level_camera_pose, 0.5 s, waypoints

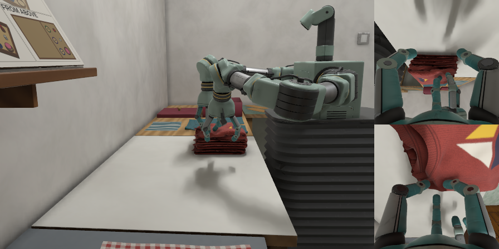R 81 262 1229, 0 100 0, 79 0 -61, 31, tips 0 -24 146, 20 12 146, -21 12 146. L 114 254 1109, 1 90 44, -88 22 -42, 89, tips 0 53 147, 45 -26 147, -46 -26 147. Base. Camera 368, 0 20 98, 100 2 0
R520565557500600500579500439031t500500500i500500500m500500500 L528563527501590544412522458089t500500500i500500500m500500500 B500500500

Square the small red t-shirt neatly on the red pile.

R520562557500600500579500439032 L528563527501590544412522457089
